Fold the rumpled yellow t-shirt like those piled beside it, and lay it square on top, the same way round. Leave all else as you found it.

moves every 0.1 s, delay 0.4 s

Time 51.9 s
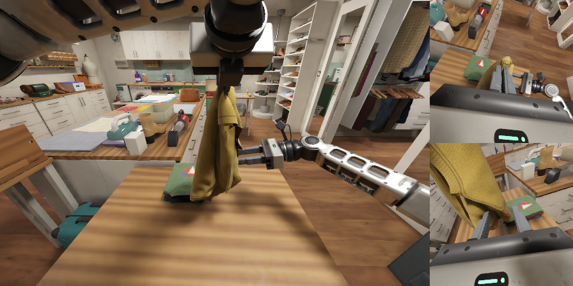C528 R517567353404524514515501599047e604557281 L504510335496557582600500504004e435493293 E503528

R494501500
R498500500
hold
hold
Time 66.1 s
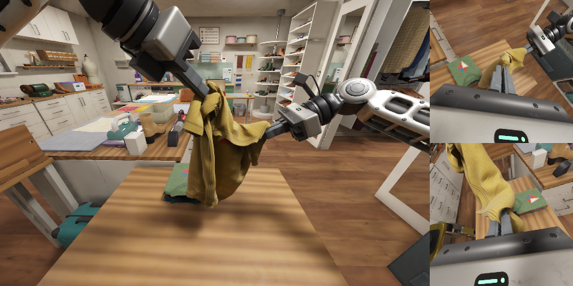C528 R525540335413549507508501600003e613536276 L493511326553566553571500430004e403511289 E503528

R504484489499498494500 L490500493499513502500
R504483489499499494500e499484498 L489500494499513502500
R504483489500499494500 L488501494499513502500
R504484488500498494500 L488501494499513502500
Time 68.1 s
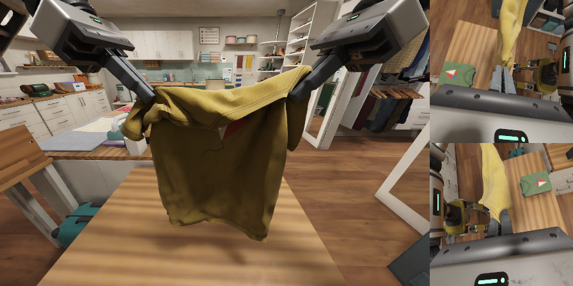C528 R532512314436577500501501600003e609513275 L472512314564577499499499400004e396522287 E503528

hold
hold
hold
hold
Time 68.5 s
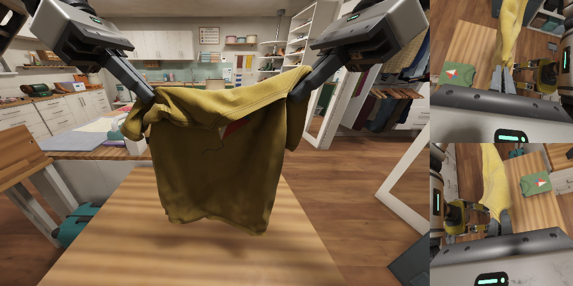C528 R532512314436577500501501600003e609513275 L472512314564577499499499400004e395522287 E503528

hold
hold
hold
hold
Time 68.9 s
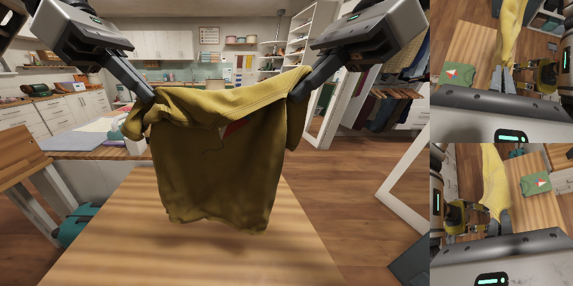C528 R532512314436577500501501600003e609513275 L472512314564577499499499400004e395522287 E503528

hold
hold
hold
hold
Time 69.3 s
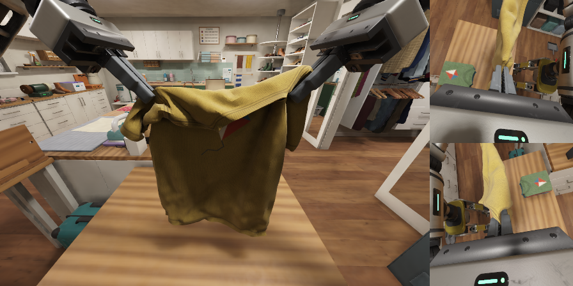C528 R532512314436577500501501600003e609513275 L472512314564577499499499400004e395522287 E503528

hold
R496498501500500501500 L501506500500500498500
R491495503 L502512500500500496500
R486492504500500502500 L502519500500501494500
R483490503e490490505 L503525500500501492500
R481489503501500502500 L506530500500500490500
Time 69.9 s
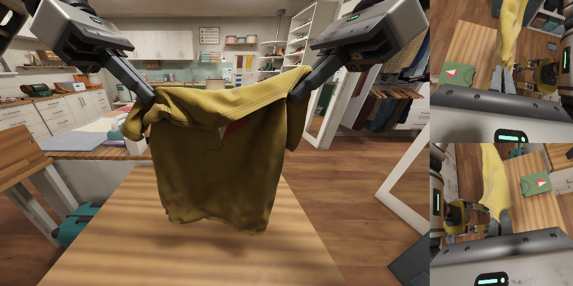C528 R532512314436577500501501600003e609513275 L472512314564577499499499400004e395522287 E503528

R478488504501500503500 L507533499500500489500
R477489504500500504500 L508533499500500489500e484523481
R478491502500500504500 L509533499500500489500
R480493501 L512533499500500489500
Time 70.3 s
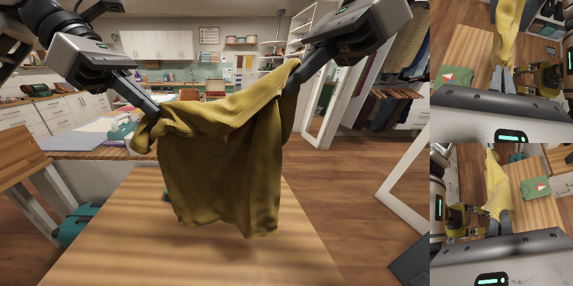C528 R526508315434575500501501600003e606510277 L473520314571571499499500400004e391529284 E503528

R481495501500500502500 L514532498500500490500
R481495501500500502500 L516532497500500491500
R482496500 L519531496500500491500
R484496500500500501500 L519528496499500492500
